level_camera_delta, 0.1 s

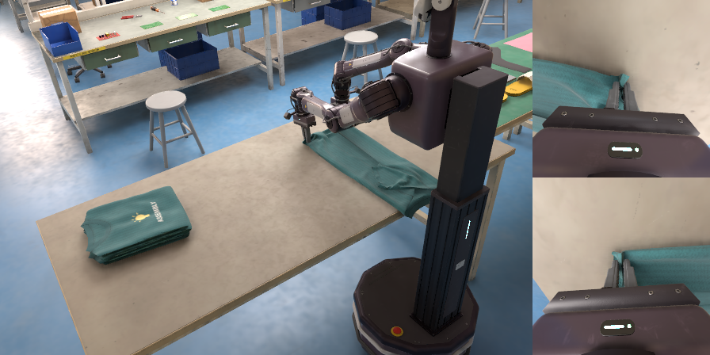R 268 1128 1980, -1 100 0, 54 1 -84, 8. L 100 1129 1854, 11 98 -16, -53 19 83, 8. Base. Camera 1147, -4 58 81, 100 8 0

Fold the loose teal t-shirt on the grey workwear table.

R502501499500500500498 L501501498501500501501 B500500500
